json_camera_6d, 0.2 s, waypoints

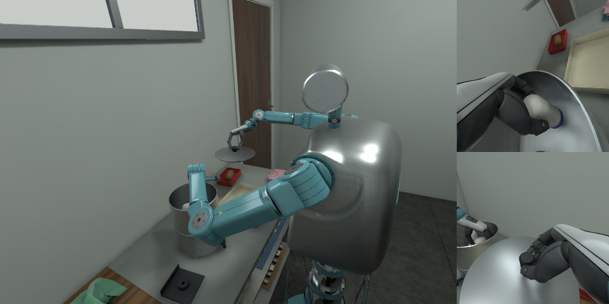R 36 -26 1226, -15 97 -17, -97 -11 23, 22, tips 15 27 124, 21 67 125, 4 60 125. L -132 217 1068, 9 91 41, 32 36 -87, 50, tips 16 -14 124, 22 -79 126, 3 -78 125. Base. Camera 851, -9 -91 -41
{"right": {"position": [0.036, -0.026, 1.226], "rotation": [-0.207, -0.203, -0.957, -0.966, -0.111, 0.232], "gripper": 0.022, "thumb": [0.015, 0.027, 0.124], "index": [0.021, 0.067, 0.125], "middle": [0.004, 0.060, 0.125]}, "left": {"position": [-0.132, 0.217, 1.068], "rotation": [0.942, -0.209, 0.263, 0.324, 0.361, -0.874], "gripper": 0.050, "thumb": [0.016, -0.014, 0.124], "index": [0.022, -0.079, 0.126], "middle": [0.003, -0.078, 0.125]}, "base": [0.000, 0.000, 0.000]}

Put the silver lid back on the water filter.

{"right": {"position": [0.036, -0.027, 1.226], "rotation": [-0.206, -0.203, -0.957, -0.966, -0.111, 0.232], "gripper": 0.007, "thumb": [0.017, 0.037, 0.122], "index": [0.021, 0.062, 0.124], "middle": [0.004, 0.057, 0.124]}, "left": {"position": [-0.132, 0.217, 1.068], "rotation": [0.755, -0.329, 0.568, 0.650, 0.259, -0.714], "gripper": 0.059, "thumb": [0.015, -0.010, 0.124], "index": [0.021, -0.084, 0.126], "middle": [0.003, -0.083, 0.125]}, "base": [0.000, 0.000, 0.000]}
